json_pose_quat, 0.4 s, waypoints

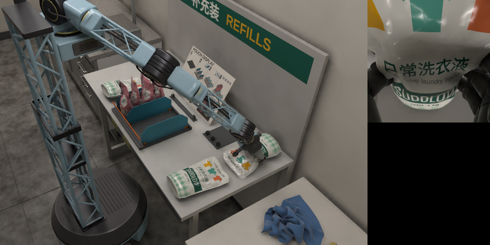R 655 -643 39, 51 11 -86, 7 98 16, 83, tips 0 -55 176, 30 56 178, 0 52 178, -30 51 178. Camera -361 -1431 1301, 44 61 -66, 81 -59 0
{"arm": {"position": [0.655, -0.643, 0.039], "rotation": [0.259, 0.054, 0.962, 0.071], "gripper": 0.083, "thumb": [0.000, -0.055, 0.176], "index": [0.030, 0.056, 0.178], "middle": [0.000, 0.052, 0.178], "ring": [-0.030, 0.051, 0.178]}}

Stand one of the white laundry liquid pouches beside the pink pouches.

{"arm": {"position": [0.655, -0.645, 0.039], "rotation": [0.259, 0.055, 0.962, 0.071], "gripper": 0.051, "thumb": [0.000, -0.040, 0.175], "index": [0.030, 0.043, 0.178], "middle": [0.000, 0.036, 0.177], "ring": [-0.030, 0.033, 0.176]}}
